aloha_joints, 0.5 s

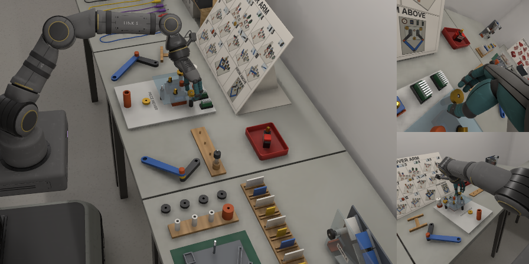R joints -53 47 -61 69 5 70 72, 574 62 65, 1 0 -100, 41 -91 1, 36, tips 13 15 105, 18 64 106, 3 63 105. Torso joints 347. Camera 353 -1159 1134, 14 69 -71, 99 -16 4
[-0.927, 0.823, -1.070, 1.209, 0.089, 1.219, 1.248, 0.45, 0.013, 0.015, 0.105, 0.018, 0.064, 0.106, 0.003, 0.063, 0.105, 0.347]

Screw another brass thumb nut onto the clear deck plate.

[-0.998, 0.584, -1.026, 1.466, 0.035, 0.866, 0.820, 0.45, 0.013, 0.014, 0.105, 0.018, 0.064, 0.106, 0.003, 0.064, 0.105, 0.347]
